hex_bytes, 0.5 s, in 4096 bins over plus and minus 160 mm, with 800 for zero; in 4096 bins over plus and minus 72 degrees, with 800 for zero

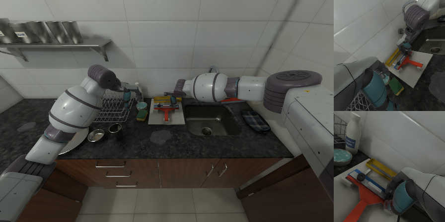R 57 571 706, -1 100 -1, -9 1 100, 18, tips 21 40 152, 34 78 154, 9 79 154. L -208 430 546, 0 100 0, -41 0 -91, 86, tips 21 -5 153, 30 -111 155, 6 -112 154. Base. Head 0 42. Camera 644, 0 67 74, 100 0 0

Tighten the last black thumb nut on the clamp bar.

81A8058037FB7FDCFAFA780383E7F48007D87F67F57E77F4800800800800800800461800800800800800800800800800800800800800800
